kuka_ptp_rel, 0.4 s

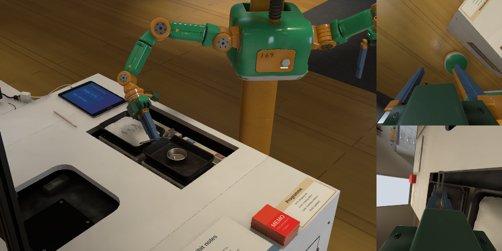R joints 2 106 -62 77 34 55 127, 345 -421 60, 75 39 -53, -36 -44 -82, 13. L joints 142 45 -112 74 -59 115 -151, 346 251 278, 0 0 -100, 0 -100 0, 80. Torso joints 642. Camera 1636 -382 953, -83 4 -55, 5 100 0

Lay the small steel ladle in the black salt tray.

R: PTP_REL {A1 -4.73, A2 2.18, A3 5.54, A4 -5.59, A5 -11.24, A6 4.83, A7 2.51}
R: GRIP(8.3)
